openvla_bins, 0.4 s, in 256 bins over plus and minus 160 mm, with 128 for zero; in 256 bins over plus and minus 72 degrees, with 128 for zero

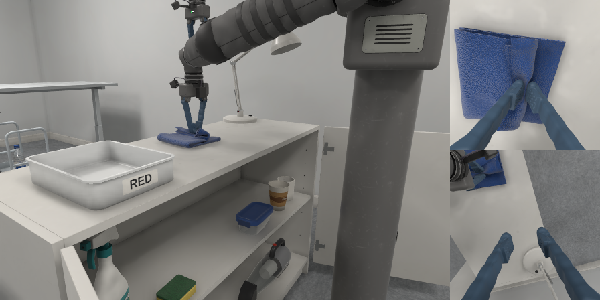R -106 -391 1216, 0 97 26, -73 -18 66, 40. L -106 -72 1096, 0 96 26, 70 -19 69, 4. Camera 1035, 0 -97 -26

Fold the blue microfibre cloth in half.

128 128 128 128 128 128 82 132 127 133 128 128 128 91
